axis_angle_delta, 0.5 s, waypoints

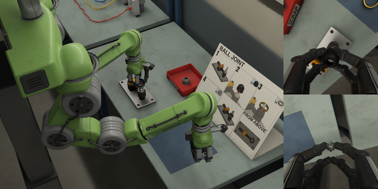R 416 -321 160, 0 0 -100, -26 -97 0, 11, tips 19 -13 146, 18 14 146, -18 5 145, -18 -5 145. L 424 207 114, 10 7 -99, -81 -57 -13, 13, tips 21 12 145, 18 -17 146, -18 -14 146, -18 12 144. Base. Camera -70 -1061 1260, 27 69 -67, 90 -43 -8

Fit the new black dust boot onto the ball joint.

right position: 0.1 0.0 0.0; gripper: 0.0; thumb: 0.0 1.5 -0.7; index: -0.1 -2.4 -1.1; middle: 0.0 -2.2 -1.2; ring: 0.0 2.2 -1.2
left position: 0.0 0.0 -1.1; rotation: -0.21 -0.03 0.98 0.1; gripper: 0.0; thumb: -0.4 -1.6 -0.7; index: 0.2 2.9 -1.5; middle: 0.2 2.6 -1.4; ring: 0.2 -1.5 -0.5
base: 0.1 0.0 0.0
